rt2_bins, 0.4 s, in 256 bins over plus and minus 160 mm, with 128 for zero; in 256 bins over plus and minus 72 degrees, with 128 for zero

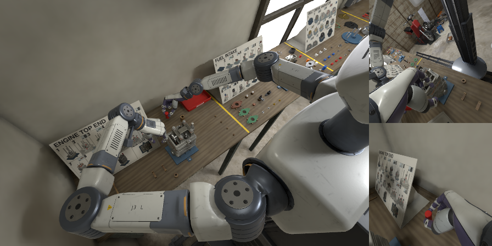R 615 91 146, -25 56 -79, 92 40 0, 7, tips 15 31 124, 15 62 125, 7 44 64, -10 42 58, -21 41 53. L 458 228 230, 0 0 -100, 46 89 0, 13, tips 16 -26 124, 21 -67 126, 6 -43 74, -9 -40 66, -22 -40 60. Base. Camera 88 344 950, 44 -31 -84, -58 -82 0

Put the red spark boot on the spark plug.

0 108 109 164 128 128 142 255 128 128 128 128 128 128 128 128 128 128 128 128 128 128 128 133 127 128 128 128 138 220 128 128 128 128 128 128 128 128 128 128 128 128 128 128 128 128 128 128
